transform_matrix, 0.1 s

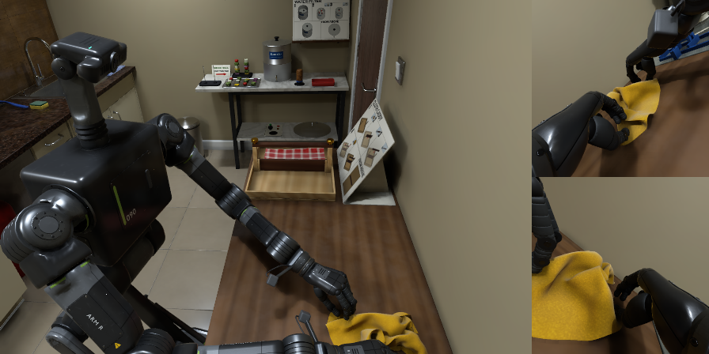R 685 -84 19, 49 21 -85, 78 33 53, 14, tips 15 35 123, 24 64 125, 7 64 125, -10 40 66, -22 39 60. L 577 40 19, 45 -14 -88, -84 25 -47, 15, tips 16 -35 123, 23 -65 125, 6 -64 126, -10 -40 66, -22 -39 59. Base. Camera 604 -589 833, -27 80 -54, 95 30 -4
right matrix: -0.390 0.781 0.488 0.685 0.921 0.327 0.212 -0.084 0.006 0.532 -0.846 0.019; gripper: 0.014; thumb: 0.015 0.035 0.123; index: 0.024 0.064 0.125; middle: 0.007 0.064 0.125; ring: -0.010 0.040 0.066; little: -0.022 0.039 0.060
left matrix: -0.292 -0.845 0.449 0.577 -0.957 0.253 -0.145 0.040 0.009 -0.471 -0.882 0.019; gripper: 0.015; thumb: 0.016 -0.035 0.123; index: 0.023 -0.065 0.125; middle: 0.006 -0.064 0.126; ring: -0.010 -0.040 0.066; little: -0.022 -0.039 0.059
base: 0.000 0.000 0.000

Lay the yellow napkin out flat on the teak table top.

right matrix: -0.365 0.799 0.478 0.667 0.931 0.309 0.194 -0.086 0.008 0.516 -0.857 0.009; gripper: 0.029; thumb: 0.015 0.020 0.126; little: -0.021 0.039 0.059
left matrix: -0.275 -0.852 0.445 0.571 -0.961 0.241 -0.132 0.050 0.005 -0.464 -0.886 0.014; gripper: 0.028; thumb: 0.013 -0.021 0.125; index: 0.024 -0.065 0.125; middle: 0.006 -0.064 0.125; little: -0.021 -0.039 0.060
